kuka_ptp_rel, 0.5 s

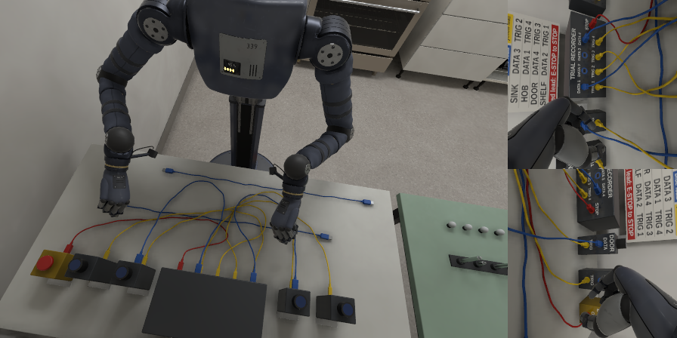R joints -2 46 -16 121 10 -59 -10, 499 -334 111, 38 -51 -77, 81 59 0, 14, tips 15 27 125, 15 68 126, 7 43 74, -10 40 66, -21 39 60. L joints 3 27 -24 124 -4 -70 -16, 496 221 112, 40 50 -77, -78 62 0, 14, tips 16 -26 125, 15 -68 125, 6 -44 74, -10 -40 66, -21 -39 60. Torso joints 816. Base. Camera 698 86 850, -49 -1 -87, -14 99 7

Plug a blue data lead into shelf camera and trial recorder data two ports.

R: PTP_REL {A1 -3.83, A2 -8.70, A3 3.18, A4 -1.81, A5 -16.13, A6 -9.99, A7 11.04}
R: GRIP(14.0)
L: PTP_REL {A1 -7.67, A2 -1.80, A3 7.75, A4 -1.71, A5 -11.39, A6 -2.10, A7 10.97}
